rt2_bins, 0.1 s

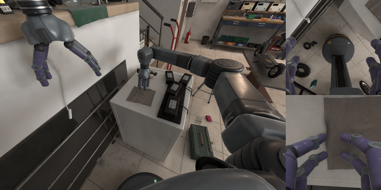R 725 -260 888, 0 0 -100, -79 62 0, 26, tips 22 -23 176, 22 23 176, -22 23 176, -22 -23 176. L 525 104 1216, 0 0 -100, 0 -100 0, 151, tips 22 88 176, 22 -88 176, -22 -88 176, -22 88 176. Head -20 45. Camera 127 -28 1432, 66 -24 -71, -34 -94 0

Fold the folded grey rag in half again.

0 128 128 126 128 128 128 211 128 128 128 128 128 128 128 128 128 128 128 128 128 128 128 128 128 128 0 128 128 128 128 128 128 128 128 128 128 128 128 128 128
